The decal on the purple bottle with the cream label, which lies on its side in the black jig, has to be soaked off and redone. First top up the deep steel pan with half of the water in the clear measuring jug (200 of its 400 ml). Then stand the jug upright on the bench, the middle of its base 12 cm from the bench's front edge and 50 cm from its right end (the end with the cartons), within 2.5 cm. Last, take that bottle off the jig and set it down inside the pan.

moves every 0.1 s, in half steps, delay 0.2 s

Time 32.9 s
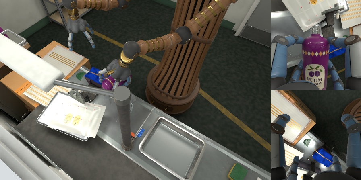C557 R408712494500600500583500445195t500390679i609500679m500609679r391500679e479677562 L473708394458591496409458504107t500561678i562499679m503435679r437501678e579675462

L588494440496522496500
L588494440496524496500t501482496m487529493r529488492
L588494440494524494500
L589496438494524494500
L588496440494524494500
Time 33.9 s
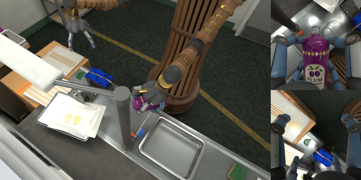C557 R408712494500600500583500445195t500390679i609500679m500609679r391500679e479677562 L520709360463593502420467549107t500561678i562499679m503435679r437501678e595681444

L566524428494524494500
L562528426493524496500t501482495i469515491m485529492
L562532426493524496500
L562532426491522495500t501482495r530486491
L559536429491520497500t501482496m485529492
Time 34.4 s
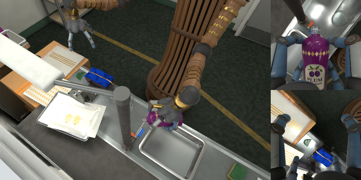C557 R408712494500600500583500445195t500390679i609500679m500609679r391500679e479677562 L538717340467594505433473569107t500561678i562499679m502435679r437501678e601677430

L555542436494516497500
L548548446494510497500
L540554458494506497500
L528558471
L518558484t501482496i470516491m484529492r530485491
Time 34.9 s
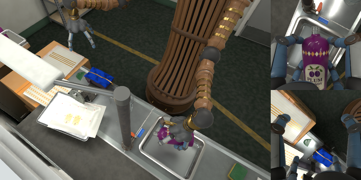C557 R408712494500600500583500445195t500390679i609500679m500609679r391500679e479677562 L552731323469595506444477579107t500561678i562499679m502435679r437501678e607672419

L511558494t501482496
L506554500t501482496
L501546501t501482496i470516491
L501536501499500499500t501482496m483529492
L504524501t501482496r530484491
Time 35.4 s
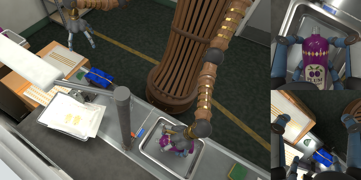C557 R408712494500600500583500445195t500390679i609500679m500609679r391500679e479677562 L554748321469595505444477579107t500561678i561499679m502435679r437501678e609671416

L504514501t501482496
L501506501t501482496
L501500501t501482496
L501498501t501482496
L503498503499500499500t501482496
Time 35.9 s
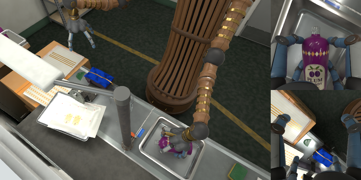C557 R408712494500600500583500445195t500390679i609500679m500609679r391500679e479677562 L554753320469595505444478580107t500561678i561499679m502435679r437501678e610670415

Lt501482496
Lt501482496m482529492
Lt501482496
Lt501482496
L501496501t501482496
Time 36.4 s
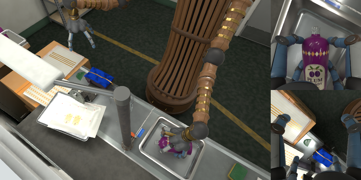C557 R408712494500600500583500445195t500390679i609500679m500609679r391500679e479677562 L554753321469595504444478580107t500561678i561499679m502435679r437501678e610670415

Lt501482496
Lt501482496
Lt501482496
Lt501482496
Lt501482496
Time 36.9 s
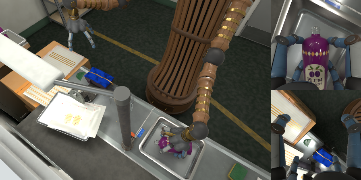C557 R408712494500600500583500445195t500390679i609500679m500609679r391500679e479677562 L553753321469595504444478580107t500561678i561499679m502435679r437501678e610670415

L501498501500500500500t501491498i484504497m494516497r516495497
Lt500501500i499500500m500501500r501500500
L503498503i501500500m500499500r499500500
Lt500501500i501502500m500498500r499499500
Lt500502500i501502500m499498500r498498500
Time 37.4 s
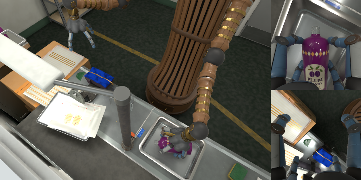C557 R408712494500600500583500445195t500390679i609500679m500609679r391500679e479677562 L553753320469595505444478580110t500562678i563497679m503433679r435502679e610670415

Lt500503500i502502500m499498500r498498500
Lt500510500i510502500m498492500r491498500
Lt500514501i515501500m497485500r484498500
Lt500517501i517500500m498483500r483499500
Lm499490500r490500500
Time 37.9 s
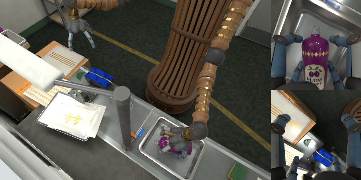C557 R408712494500600500583500445195t500390679i609500679m500609679r391500679e478677562 L553753321469595505444478580129t500573679i572500679m501424679r426500679e610670415

Li506500500m500498500
hold
L504494501
L504488501
L507476501
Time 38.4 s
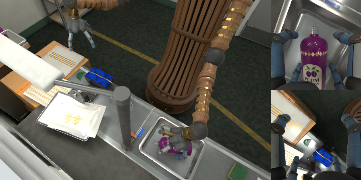C557 R408712494500600500583500445195t500390679i609500679m500609679r391500679e478677562 L553753321470595505444478580149t500584679i583500679m500416679r416500679e610670415

L508462500
L513450501
L516440501
L517430505
L519422509
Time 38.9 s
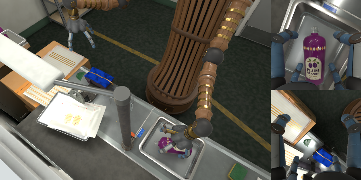C557 R408712494500600500583500445195t500390679i609500679m500609679r391500679e478677562 L556742321469595504443479580149t500584679i583500679m500416679r416500679e610672418

L523418516
L526418525
L529420533
L534424543
L534444540
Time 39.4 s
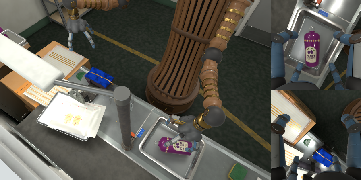C557 R408712494500600500583500445195t500390679i609500679m500609679r391500679e478677562 L562720326469595503443479580149t500584679i584500679m500416679r416500679e611676422

L520470525
L512486514
L509490511
L509490511
L509488511
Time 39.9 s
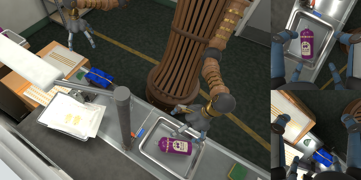C557 R408712494500600500583500445195t500390679i609500679m500609679r391500679e478677562 L567711333469595504443478580149t500584679i584500679m500416679r416500679e612679426

L510486510
L512488511e514502497
L510488512e522506494
L511484505499500501500e539506485
L510482504e559506476
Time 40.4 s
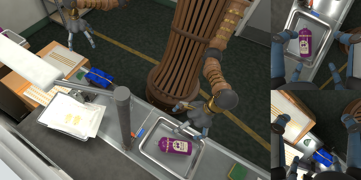C557 R408712494500600500583500445195t500390679i609500679m500609679r391500679e478677562 L569708336470595504443479580149t500584679i584500679m500416679r416500679e615681426

L512490511501500501500e571504474
L513492521e567506481
L518482525e562504484
L518476525e565500481
L518476525e563496480
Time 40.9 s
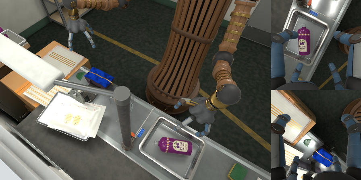C557 R408712494500600500583500445195t500390679i609500679m500609679r391500679e478677562 L571704340470595503443479580149t500584679i584500679m500416679r416500679e633683422

L518480522e553494482
L516482518e541492483
L510490510e522492488
L506496503
hold
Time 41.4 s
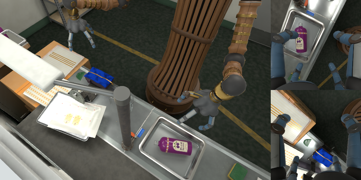C557 R408712494500600500583500445195t500390679i609500679m500609679r391500679e478677562 L574699345470595503443479580149t500584679i584500679m500416679r416500679e646683419

hold
hold
hold
hold
hold
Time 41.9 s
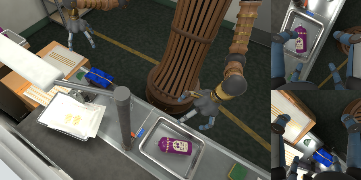C557 R408712494500600500583500445195t500390679i609500679m500609679r391500679e478677562 L574699345469595504444478580149t500584679i584500679m500416679r416500679e646683419

hold
hold
hold
hold
hold
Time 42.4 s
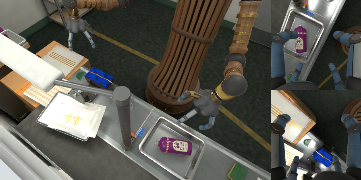C557 R408712494500600500583500445195t500390679i609500679m500609679r391500679e478677562 L574699345469595504444478580149t500584679i584500679m500416679r416500679e646683419

hold
hold
hold
hold
hold
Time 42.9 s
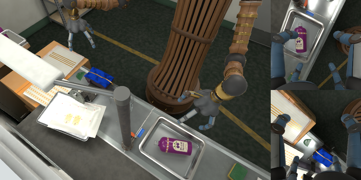C557 R408712494500600500583500445195t500390679i609500679m500609679r391500679e478677562 L574699345469595504444478580149t500584679i584500679m500416679r416500679e646683419

done
